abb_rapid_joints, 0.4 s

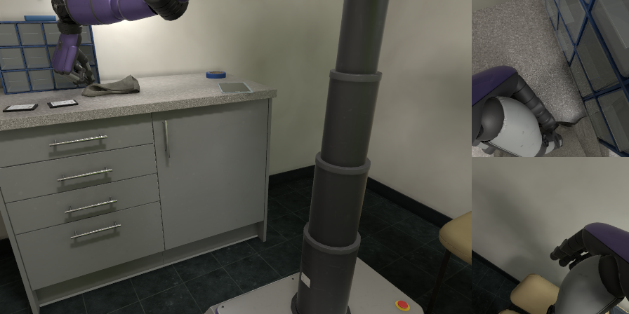R joints 69 5 -66 109 34 -114 77, 660 77 1328, 0 0 -100, 100 0 0, 168, tips 26 -19 216, 37 182 218, 7 183 219, -22 184 213, -49 181 180. L joints -46 18 121 51 38 -77 70, -550 1035 962, 55 37 -75, 80 4 60, 0, tips 25 -71 217, 30 -95 221, 12 -79 110, -18 -75 98, -39 -73 89. Torso joints 760. Camera -663 -636 1231, 43 82 -39, 89 -46 0
T_ROB_R: MoveAbsJ [69.2,5.2,-65.6,108.9,33.8,-114.3,76.9], vmax, fine, tool0;
T_ROB_R: g_MoveTo 168.0;
T_ROB_R: Set_thumb [26.2,-18.5,216.2];
T_ROB_R: Set_index [36.9,182.4,218.3];
T_ROB_R: Set_middle [6.9,183.1,219.3];
T_ROB_R: Set_ring [-21.9,183.8,212.8];
T_ROB_R: Set_little [-49.1,180.7,180.0];
T_ROB_L: MoveAbsJ [-46.0,17.6,120.9,51.3,38.0,-77.0,70.3], vmax, fine, tool0;
T_ROB_L: g_MoveTo 0.0;
T_ROB_L: Set_thumb [24.9,-70.7,217.2];
T_ROB_L: Set_index [29.6,-95.0,221.3];
T_ROB_L: Set_middle [11.5,-78.7,109.6];
T_ROB_L: Set_ring [-17.8,-75.0,98.0];
T_ROB_L: Set_little [-38.8,-73.2,89.0];
Set_torso [759.8];

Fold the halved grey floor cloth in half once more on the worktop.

T_ROB_L: MoveAbsJ [-46.0,17.6,120.9,51.4,38.0,-76.9,70.4], vmax, fine, tool0;
T_ROB_L: g_MoveTo 0.4;
T_ROB_L: Set_thumb [30.3,-104.8,203.3];
T_ROB_L: Set_index [35.5,-53.9,203.6];
T_ROB_L: Set_middle [11.5,-78.0,110.1];
T_ROB_L: Set_ring [-17.4,-75.0,97.7];
T_ROB_L: Set_little [-37.7,-73.1,89.1];
